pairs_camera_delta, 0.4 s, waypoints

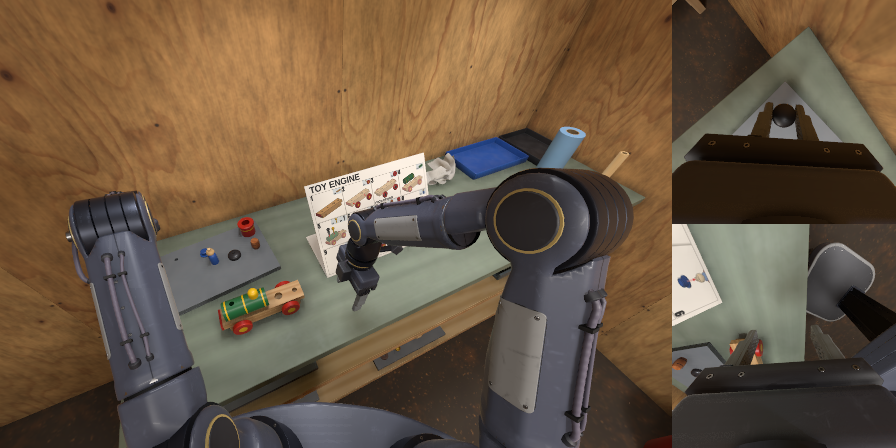R 32 168 698, -16 73 66, 42 65 -63, 76. L -580 85 848, -33 57 75, 31 -68 66, 31. Base. Camera 770, 0 -69 -72

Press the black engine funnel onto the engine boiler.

R: position x=+0 y=+0 z=+0 rotation rx=+0.4 ry=+0.2 rz=-0.2 | L: position x=-1 y=-7 z=-5 rotation rx=-0.1 ry=+0.0 rz=-0.3 grip=-31 | base forward=+0 left=+0 turn_left=+0.0
